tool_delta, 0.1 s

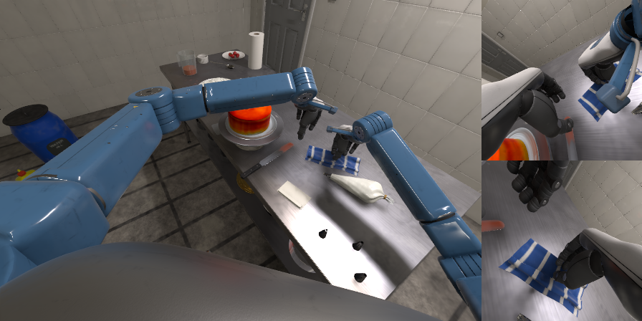R 430 626 595, -1 100 -3, 33 3 94, 13, tips 21 49 177, 30 84 178, 6 84 178, -18 85 172, -39 88 155. L 278 527 641, 0 100 1, -62 0 -78, 59, tips 21 -26 177, 30 -107 178, 6 -107 178, -18 -108 172, -39 -110 155. Camera 651, 0 75 66, 100 0 0

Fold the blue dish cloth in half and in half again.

R500500503500500500499t500500499i500500499m500499499r500500500l500500500 L500500500500500500501t500500500i500500500m500500500r500500500l500500500
